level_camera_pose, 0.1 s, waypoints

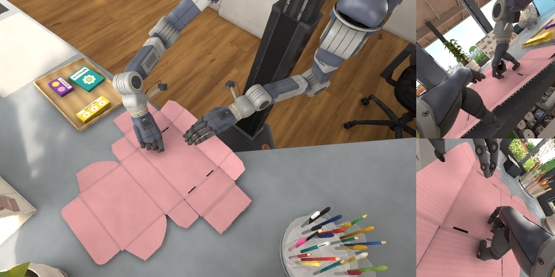R -103 800 444, 0 100 -1, 54 -1 -84, 28, tips 16 18 107, 16 77 107, 6 44 74, -10 40 66, -21 39 60. L 53 738 449, -46 84 -27, 73 54 43, 96, tips 15 16 122, 21 -105 125, 4 -106 125, -13 -107 121, -28 -105 102. Base. Camera 1554, 10 86 51, 99 -11 0
R474700361500600499554499416028t500500500i500500500m500500500r500500500l500500500 L513685362454584473573554543096t500500500i500500500m500500500r500500500l500500500 B500500500

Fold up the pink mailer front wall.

R474701361500600500554500416029t500498501i499501501 L509681358457586474573551545088t501490504i500498500
